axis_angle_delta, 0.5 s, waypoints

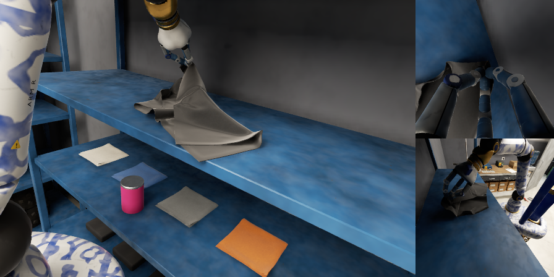R 334 526 1341, 33 67 -67, 94 -14 32, 0, tips 0 -7 147, 7 5 147, -7 5 147. Camera 295 -276 1424, 15 91 -39, 99 -13 10

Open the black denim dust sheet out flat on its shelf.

position: 3.9 4.9 -6.9; rotation: -0.91 0.42 -0.02 19.8; gripper: 4.9; thumb: 0.0 3.4 -2.6; index: -3.9 -2.3 -4.1; middle: 3.7 -2.2 -3.9
